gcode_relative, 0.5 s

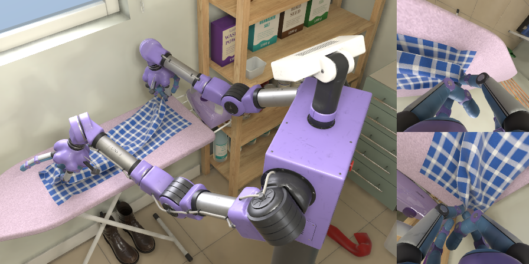R 743 -381 86, -3 -18 -98, 89 -46 6, 0, tips 0 -8 177, -26 0 113, -1 11 178, -47 0 179. L 841 184 91, 41 21 -89, -60 80 -9, 0, tips 0 2 173, -25 0 114, 0 -16 181, -139 0 161. Camera -71 834 1255, 34 -64 -69, -89 -45 -2

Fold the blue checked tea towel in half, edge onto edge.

T1 G91 G1 X18.8 Y-13.6 Z52.3 A-3.7 B-4.0 C4.4 S0.0
T2 G91 G1 X59.4 Y-2.0 Z60.8 A-2.2 B-11.7 C-7.6 S0.0
